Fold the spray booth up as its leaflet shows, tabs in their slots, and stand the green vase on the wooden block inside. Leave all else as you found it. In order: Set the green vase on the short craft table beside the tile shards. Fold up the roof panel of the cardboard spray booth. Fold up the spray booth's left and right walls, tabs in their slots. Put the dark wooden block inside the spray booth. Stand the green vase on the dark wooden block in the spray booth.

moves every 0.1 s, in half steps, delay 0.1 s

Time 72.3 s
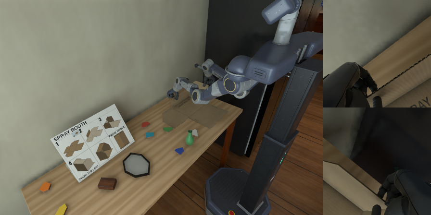C536 R579699582479597487559523577003t518534604i519560605m506544568r490541561l478540555e625671515 L513722574509599494571489431000t518464604i520449605m506454560r490457556l478458551e551658485

R499504502t501506499i501494499r500500499
R497510500t501506498i501494498r500501499
R496514499t500506498i501494498
R496516499t500507497i501493498m500501499r500501499l501501499
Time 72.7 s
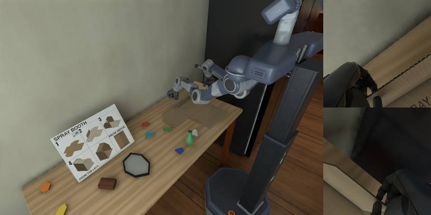C536 R579699582479597487559523577000t519539603i519555604m506544567r490542560l478540554e625671515 L513722574509599494571489431000t518464604i520449605m506454560r490457556l478458551e551658485

R496520499
R496524499t501508497i501492499
R496524499t501509496i501492498m500500499r500500499l500500499
R496526499t501511495
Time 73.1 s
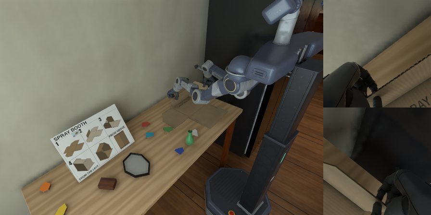C536 R578701581478597488559523577000t518538603i520554604m506545565r490542559l479541554e625671515 L513722573508599494571490431000t518464604i520449605m506454560r490457556l478458551e551658485

hold
Rt501512495i501492497r499500499
hold
Rt501513494i501491497m500500499r500501499l500501499
hold
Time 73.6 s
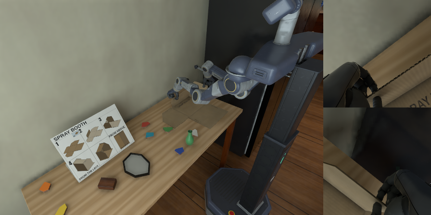C536 R578701581478597488559523577000t518538603i520554603m506545564r490542558l478541553e626672515 L514722573508599494571490431000t518464604i520449605m506454560r490457556l478458551e551658484

R497526500t501514493i501489496r500501499 L506530489t501491496i501507497m500500501
R494526501 L504508495t500501500i500501500
R496528499 L501492498t500502500i500499500
R497528498 L502478501t500504501i499498499
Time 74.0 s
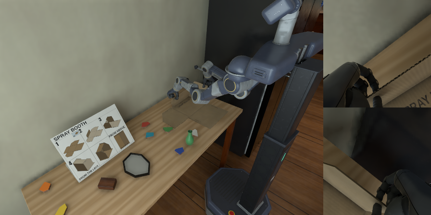C536 R578702581478597488560523577000t518537603i520552602m506545562r490543557l478542552e626672515 L514722573509599492572487431000t518464605i520448606m506454561r490457556l478458551e551658485

L498466496500496500500t500501500i500500499
L497462482500492500500t500502500i499498500
R497526495 L492470463498484499500t499510501i498486502m500501505r500500503l500500503
R497528495 L485482442500472497500t498514501i496478501r500502506l500501504
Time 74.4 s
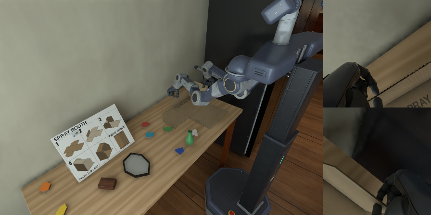C536 R578702582478597488559523577000t518537604i520552602m506545561r490543557l478542552e626672514 L513714570510599492575487435003t518467605i519446605m506454561r490457556l478458551e551660483

L481490431500466497500t499511501i497482501m500502508r500501504l501503504
L482492429498466496500i499491501m500500506r500502506l501502504
R497530495 L481490431498466496500t500502500m500500506l501500503
L478490428498464496500m500501505r500502503l500499503
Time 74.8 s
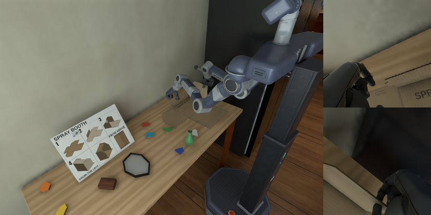C536 R578702582478597488559523577000t518537604i520552602m506546561r490543557l478542552e626672515 L510711555514599495588485455024t516480606i517426607m506456570r490459563l478461557e552667474

L479492427500464497500t500501500r500500502l500500502
L482494427498466499500
L485500432497466498500
L487510443498466496500
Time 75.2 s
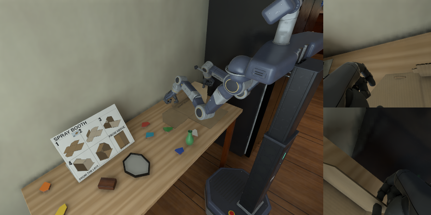C536 R578702582478597488559523577000t518537604i520552601m506546561r490543557l478542552e626672515 L506709539516599499597484480025t516481606i517425608m506457574r490460566l478461559e554673465

L489520453498466496500
L490524461497464498500
L491526467498464499500
L494530469500466497500
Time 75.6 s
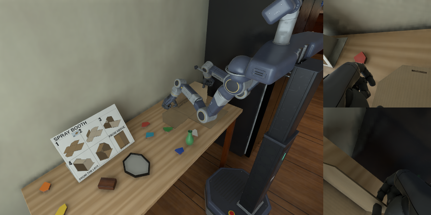C536 R578702582478597488559523577000t518537604i520552601m506546561r490543557l478542552e626672515 L504713529518598503598482507025t516481606i517426608m506457574r490460566l478461559e557675462

L495536471498466496500
L495538471498466496500
L495536471500466497500
L497536469500466497500
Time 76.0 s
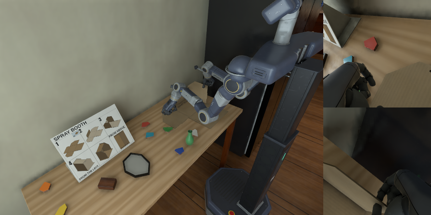C536 R578702582478597488559523577000t518537604i520552601m506546561r490543557l478542552e626672515 L503720522519598508592479532025t516481606i517426608m506457574r490460566l478461559e559676460

L497536469498466499500
L497536469498466499500
L497538475500470497500
L497544482500480497500
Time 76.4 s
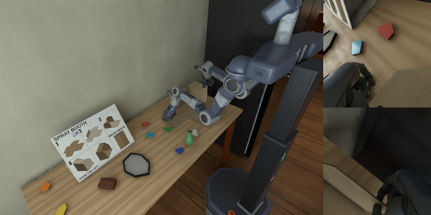C536 R578702582478597488559523577000t518537604i520552601m506546561r490543557l478542552e626672515 L503728515518598513581478555025t516481606i517426608m506457574r490460566l478461559e560677459

L498544490500488500500
L498538496
L499526502
hold
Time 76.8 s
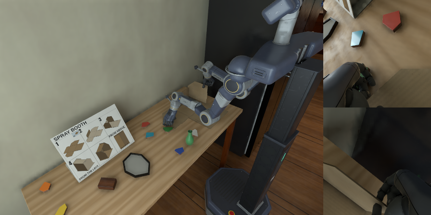C536 R578702582478597488559523577000t518537604i520552601m506546561r490543557l478542552e626672515 L503736513517597514576478561025t516481606i517426608m506457574r490460566l478461559e561677459

hold
hold
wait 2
L496504502
hold
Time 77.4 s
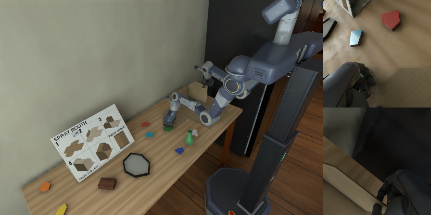C536 R578702582478597488559523577000t518537604i520552601m506546561r490543557l478542552e626672515 L502737514517597514576478561025t516481606i517426608m506457574r490460566l478461559e561677459

hold
L498502503
hold
hold
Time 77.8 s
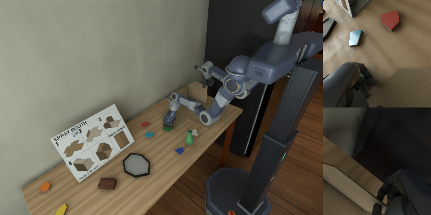C536 R578702582478597488559523577000t518537604i520552601m506546561r490543557l478542552e626672515 L502737514517597514576478561025t516481606i517426608m506457574r490460566l478461559e560677460

L500504503
L502508504
L503508505
L505504507
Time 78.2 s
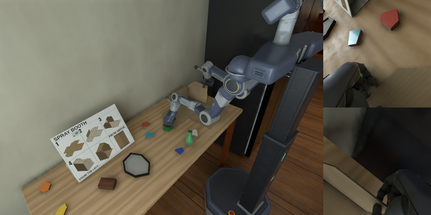C536 R578702582478597488559523577000t518537604i520552601m506546561r490543557l478542552e626672515 L502738514517597514576478561025t516481606i517426608m506457574r490460566l478461559e560677460

L507504508
L507504511i499500500
L507504511
L507504508
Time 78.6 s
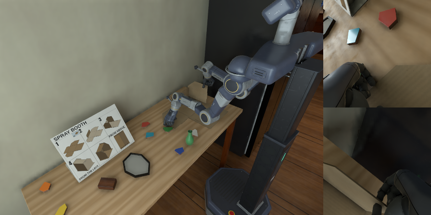C536 R578702582478597488559523577000t518537604i520552601m506546561r490543557l478542552e626672515 L504738516517598514576478561025t516481606i516425607m506457574r490460566l478461559e561677460

L507504508
L508504509i500503500
L499502502500500500500
Li501506500
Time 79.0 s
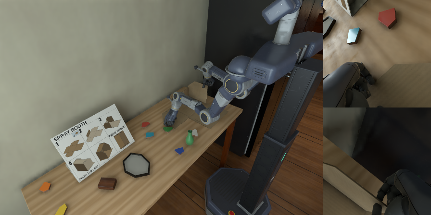C536 R578702582478597488559523577000t518537604i520552601m506546561r490543557l478542552e626672515 L504738516516598514576478561027t516481606i516421608m506457574r490460566l478461559e561677461

Li501506499
Li501506499
L500502503
L502500504
L503494505502502494500i501506499
L508488506506502489500
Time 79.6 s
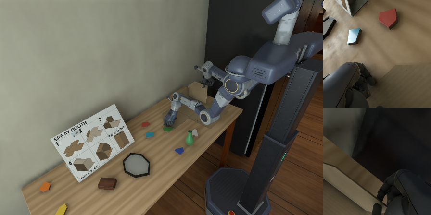C536 R578702582478597488559523577000t518537604i520552601m506546561r490543557l478542552e626672515 L504738516516598514576478561026t516481606i516424608m506457574r490460566l478461559e561677461

L508482506509502489500i501507498
L509476507511502486500
L508466509512500482500i501510497
L508454509516500480500
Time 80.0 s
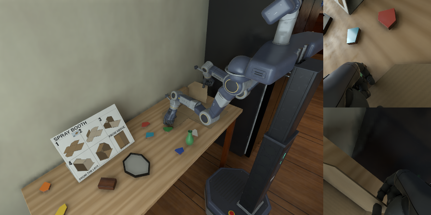C536 R578702582478597488559523577000t518537604i520552601m506546561r490543557l478542552e626672515 L504733516524595520575469559027t516481606i516421609m506457574r490460566l478461559e561677460

L511442512520502478500i502512497
L517434517524502476500i502512497
L522430523527500476500i502512498
L527428530530500475500
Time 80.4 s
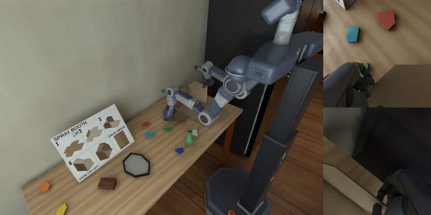C536 R578702582478597488559523577000t518537603i520552601m506546561r490543557l478542552e626672515 L506720518537587533568450554025t517481606i516424606m506457574r490460566l478461559e559677460

L532432536529502477500
L534440540526502477500i500503502
L536446542523502478500i499499503
L537454540520500478500i499496503
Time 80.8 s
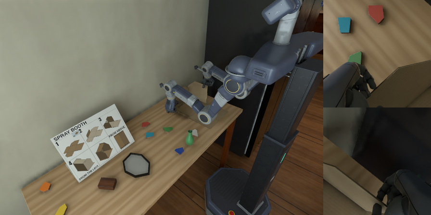C536 R578702582477597488559523577000t518537604i520552601m506546561r490543557l478542552e626672515 L512704524550571550558430541020t516481606i518434604m506457574r490460566l478461559e558675462

L534466537516500480500i498495503
L532474533515500481500i498494503
L529478531512500484500i498493503
L527486530507500491500i498492503
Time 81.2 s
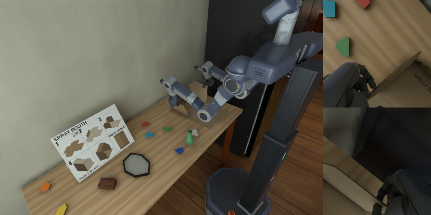C536 R578702582478597488559523577000t518537604i520552601m506546561r490543557l478542552e626672515 L519695532559556558547418532022t516481606i517432606m506457574r490460566l478461559e558674465

L526496531499500502500i498492502
L525500530491500508500
L520498523486498514500
L515500517488498516500
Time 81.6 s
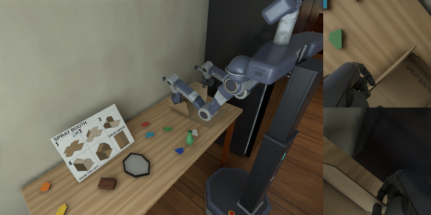C536 R578702582478597488559523577000t518537604i520552601m506546561r490543557l478542552e626672515 L525693538559556558547418532026t516481606i516423609m506457574r490460566l478461559e559674468

L508502509i500501499
Li500502499
L499502502498500499500
Li500503499
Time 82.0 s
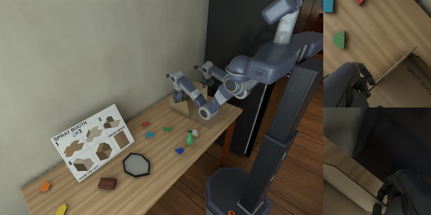C536 R578702582478597488559523577000t518537604i520552601m506546561r490543557l478542552e626672515 L527693540554563555552423537026t516481606i516423608m506457574r490460566l478461559e560674469

hold
Li500503499
hold
hold
L512502504490498512500
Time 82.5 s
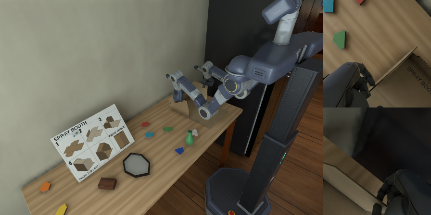C536 R578702582478597488559523577000t518537604i520552601m506546561r490543557l478542552e626672515 L527693540554563555552423537025t516481606i516425607m506457574r490460566l478461559e560673469

L524504509480498522500t500498500i500501500
L532506508476498527500t500497500i500504499l501500500
L532506502476496527500t500497500m500500498r500500498l501500499
L528508497476496527500r500500497l501500498
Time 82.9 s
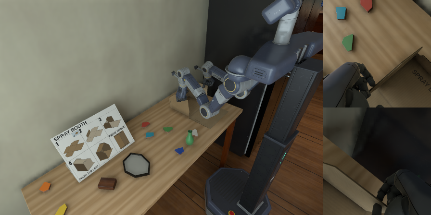C536 R578702582478597488559523577000t518537604i520552601m506546561r490543557l478542552e626672515 L532694540542578546563439548022t516479606i517427607m506457574r490460566l479461559e562673470

L525510494476498527500t500498500i500503500m500500497
L521510493477498525500t500497500i500503500
L515510494478498524500l500500499
L507508498480498522500t501497499i501504499m500499499r500499499e527498517
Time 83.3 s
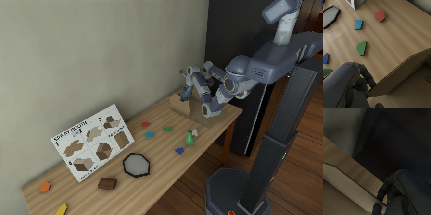C536 R578702582478597488559523577000t518537604i520552601m506546561r490543557l478542552e626672515 L536697538524592532572462558018t516476606i517430607m506457571r490460563l479461557e565673471

L501508498482498519500t501496499i501504499m500499498r500499498l500499499e535496520
L500508500488498511500t501496499i501505499e521498512
L497508500t500496499i500505499l500500499
L496506502t500495499i500505499
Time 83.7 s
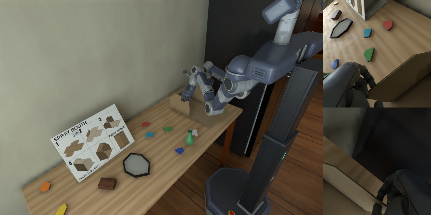C536 R578702582477597488559523577000t518537604i520552601m506546561r490543557l478542552e626672515 L537698537512597522574477563012t517472605i518435606m506456569r490459562l479460556e570673474

Lt501495499i501505499m500500499r500500499
Lt501495499i501505499
Lt501495499i501505499l501500499
Lt501494499i501506499m500500499r500500499
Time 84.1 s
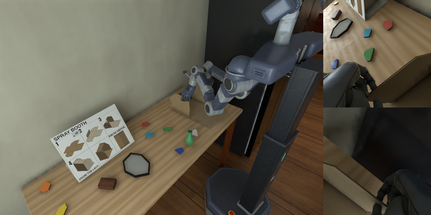C536 R578702582478597488559523577000t518537604i520552601m506546561r490543557l478542552e626672515 L536699537512597522574476563003t518466604i519440605m507456568r490459561l478460555e570673474

L499504502t501494499i501506499l500499499
L500508503t501494498i501507498m500500499
L500514503t500494498i501506498r500499499
L501518506t500493497i501507498m500500499l500500499
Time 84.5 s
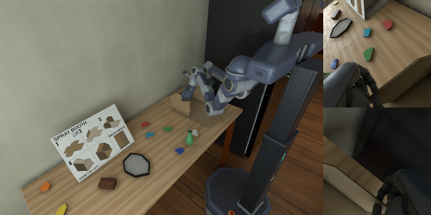C536 R578702582477597488559523577000t518537604i520552601m506546561r490543557l478542552e626672515 L537699538512597522574476563000t519461603i519445604m507456567r490459560l478459554e570673474

L501520506t500492497
L501520506t501491496i501508498m500500499r500500499
R498530493 L500522503t501490496
L500524503t501489495r499500499
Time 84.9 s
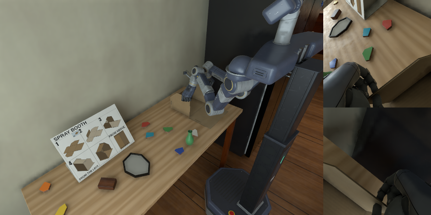C536 R578702582477597488559523577000t518537604i520552601m506546561r490543557l478542552e626672515 L537700538511597522574477563000t519461603i520446604m507456565r490458559l478460553e570673474

L499526504i501509497l500499499
R495532493
Lt501488494i501509497m500499500r500499499
L499522502
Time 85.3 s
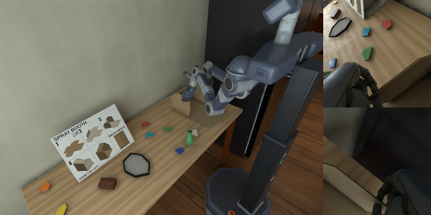C536 R578703582477597488559523577000t518537604i520552601m506546560r490543557l478542552e626672515 L537701538511597523574477563000t518462603i520446603m507456564r490458558l478459553e570673474

Lt501486494i501510497r500499498l501500499
R501530493 L503520500498502499500
R507526491498500499500 L508520496500502500500t501486493i501511496m500501500
R516522487502500501500 L516518490502500501500
R524520476505500504500 L526516480503500502500
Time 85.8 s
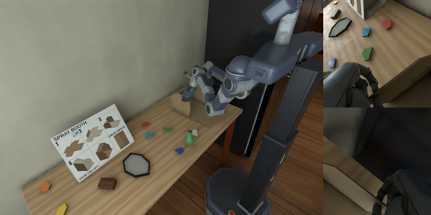C536 R578702582477597488559524577000t518537604i520552601m506546561r490543557l478542552e626672514 L537701538510597524574477563000t519462604i521446603m507455563r490457557l478459551e571674473

R532518467506500505500 L535514469505502507500
R538520462508500506500 L543514463507502508500
R541522458508500509500 L544516461507502508500
R539524457508500509500 L544520461508502509500
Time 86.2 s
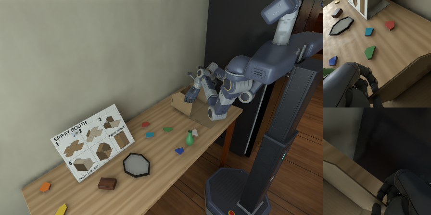C536 R583702576472596494557522579000t519537604i520552602m506546562r490543557l478542552e635678509 L542700533505596529575478562000t519462604i521446603m507456563r490457556l478459551e574678466

R539526457507500508500 L544524464508502509500
R541528456506500505500 L546530462508502506500
R541532456506500505500 L546534462506502505500
R539536457505498507500 L544540461505502507500
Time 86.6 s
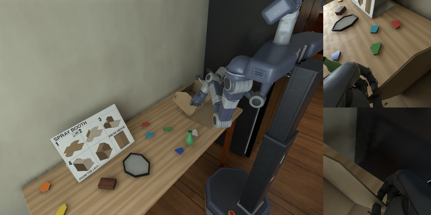C536 R592704568464593501556520580000t519537604i520552603m506545563r490543557l478542552e652683503 L552703524498593535577479560000t518462604i521446603m507456563r490457556l478459551e579682453

R538540462505498507500 L543544463505502507500
R537546463505500507500 L542546464506502505500
R533548465505500507500 L537548466506502505500t502485491m500499499
R532550467505500507500t502516491i502490494r500500499l500500499 L536552468506502505500
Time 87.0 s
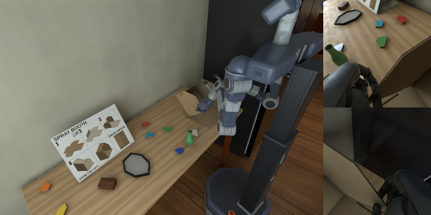C536 R601711560460591506555519581000t518537605i520553604m506545563r490543557l478542552e672684500 L560710516492591540578481559000t518462605i521446604m507456563r490457556l478459551e581684439

R529552470505500507500 L534554471506502505500
R527554473505498507500 L530554475506502505500
R523552478503498505500 L526552480505502507500
R518548481503500502500 L521548483503502505500
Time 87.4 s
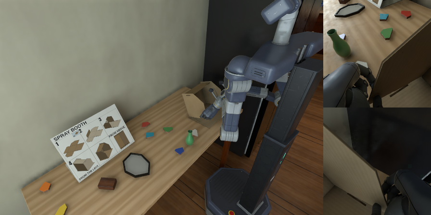C536 R607722554455589510554518582000t518537605i520552604m506545563r490543556l478542551e689680499 L567721510488589544579481558000t518462605i521446604m507455562r490457556l478459551e581683428

R512542484503500502500 L516544487505502504500
R510536488503498502500 L512538492t503484489
R507530491 L509532492502502501500
R505524491500500500500e507496508 L508528493
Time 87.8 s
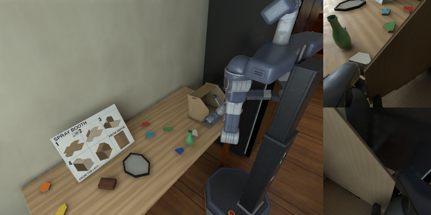C536 R610731551452587513553517583000t518537606i520552603m506546563r490543556l478542551e695678499 L570730507485587547580483558000t518462606i521446604m507455562r490457556l478459551e581683425

R502520494 L507524495
R501518496 L505520497
R501514496 L505518497
R501514496t502517489i502491497
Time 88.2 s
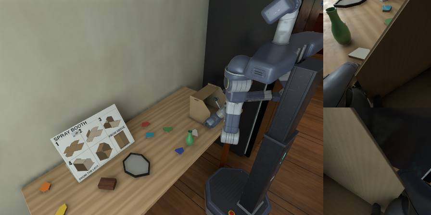C536 R611735550451586513553517583000t518537606i520552603m506546563r490543556l478542551e696677500 L571735507484586548580483557000t519462605i521446603m507455562r490457556l478459551e581682424

hold
hold
hold
R500500500500500500500 L500500500500500500500
hold
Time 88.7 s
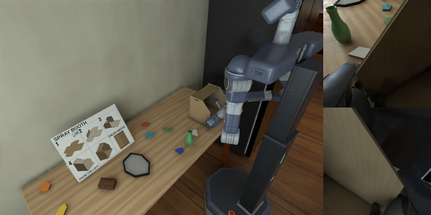C536 R611735550451586513553517583000t520537605i520552603m506546563r490543556l478542551e696677500 L571735506484586548580483557000t521461604i521446604m507455562r490457556l478459551e581682424

hold
hold
R500500500500500500500 L500500500500500500500
hold
hold
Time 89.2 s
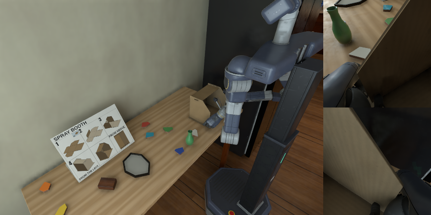C536 R611735550451586513553518583000t520537606i520552604m506545564r490543556l478542551e697677500 L571735506484586548580483558000t521461605i521446605m507455562r490457556l478459551e581683424

hold
L500500500500500500500
R500500500
Lt499485490i501512493
hold
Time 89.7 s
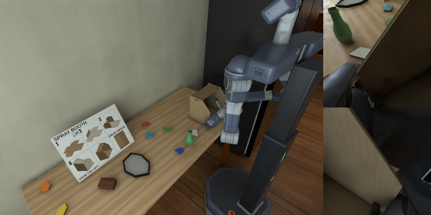C536 R611735550451586513553518583000t520537606i520552604m506545564r490543556l478542551e697677500 L571735506483587547579484558000t521461605i521446605m507455562r490457556l478459551e581683424

Rt499514491i502492496m500500499 Lt499488492i501510494
Rt500506496i501496498 Lt500495497i501505498
Rt500499500i500501500m500500501 Lt501501500i501500500
Rt500498500i500502500m500500501 Lt501502500i501498500
Rt500497500i499503500 Lt501503500i501496500
Rt500496501i499504501 L500500497t500504501i500495500
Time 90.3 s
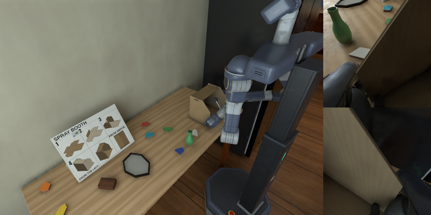C536 R611735550451586513553518583000t520536606i520553604m506546564r490543556l478542551e697677500 L571735506483587547580483558000t520463605i520446605m507455562r490457556l478459551e581683424

Rt498489500i498511502m500498503r500498503l501498502 Lt499510501i499489502m500501504r500501502l500501502
Rt497486500i498516502m500500504r500497504l501498503 Lt497513500i497486502m500502507r500503504l501503503
Rt497490501i498514502m500499507r500498506l501498506 Lt497509501m500501508r500502506l500502505
Rt498496500m500499507 Lt498507501i498493501m500501507r500501503
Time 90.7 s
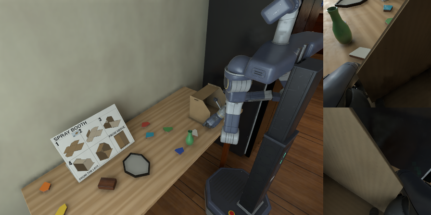C536 R611735550451586513553518583014t519525606i518564606m506544567r490541558l478540553e697677500 L571735506484587547580483558012t519472606i519434606m507456566r490459558l478460553e581683424

Ri499503501m500499505 Lt499503501m500500505r500500502l500500503
Rr500500502l500500502 Lt499502500i499499501r500500502
R501498496m500500501r500500502l500500502 Ll501500502
R506496492r500500502 L507496495500502497500r500500502
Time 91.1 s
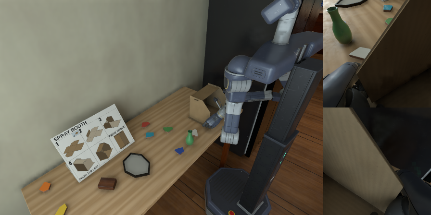C536 R611735550451586513553518583022t517521606i517572607m506544573r490540563l479539557e696677500 L571735506484586547580483558021t517478607i517428607m507457573r490460563l478461557e581683424

R513492487500500497500r500500502 L513492487r500500502l501500502
R519478479r500500502 L519478482500502500500r500500502l500500501
R524462473 L522462479
R530446473 L526444474
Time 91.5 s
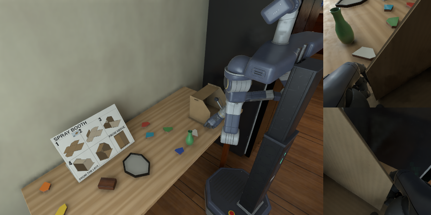C536 R613732547452587513553517583022t517521606i517572607m506544574r490540565l478539559e699675500 L573732504485587547580482557021t517478607i517428608m507457574r490460565l479461559e580682422

R531432474 L528430471
R522424482501498498500e529482505 L519424477499502502500
R510424490504494498500e514490508 L506426487498506503500
R495434509507484495500e502500507 L486438502497516507500
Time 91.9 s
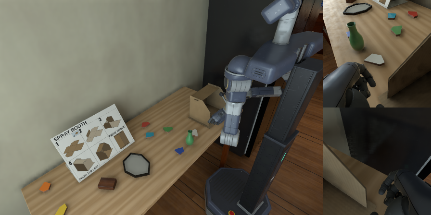C536 R620718542452587513553517583022t517521606i517572607m506544574r490540566l478539559e706671500 L578718499485587547581483556021t517478607i517428608m507457574r490460566l478461559e579682420

R484446526512474492500e494506508 L470450515493526512500
R477452538516470490500e487508510 L457458522492530514500
R475452544517470488500 L450460527493530515500
R472452544516470490500 L449460526492530517500
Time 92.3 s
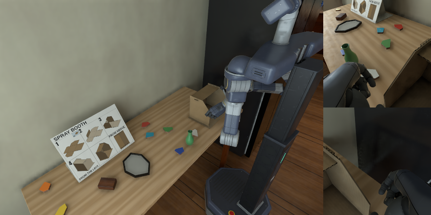C536 R617706547455589512539507592022t517521606i517572607m506544574r490540566l478539559e706672502 L573706501487588546590492542021t517478607i517428608m507457574r490460566l478461559e579682420

R472454544516470490500 L451460522492532517500
R471454546516470490500 L451460522493532515500
R471452546517470488500 L451460522493530515500
R472452544519470489500 L451462522493530515500
